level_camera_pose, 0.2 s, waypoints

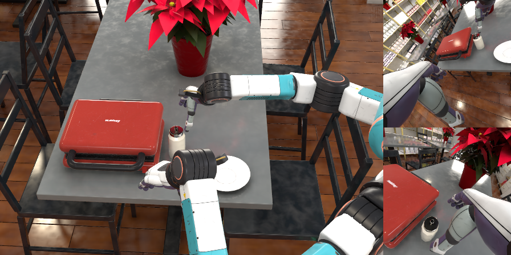R -27 1009 1173, -33 94 -4, -12 0 99, 93, tips 15 -10 122, 21 103 119, 4 105 123, -13 105 119, -28 101 98. L -59 930 787, 0 100 0, 66 0 -75, 93, tips 15 10 122, 21 -103 119, 4 -105 123, -13 -106 119, -28 -102 98. Camera 1173, -1 67 74, 100 1 0
R493752543467594496488500599093t500500500i500500500m500500500r500500500l500500500 L485732447500600500566500425093t500500500i500500500m500500500r500500500l500500500

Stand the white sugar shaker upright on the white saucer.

R493754543466594496489500599093
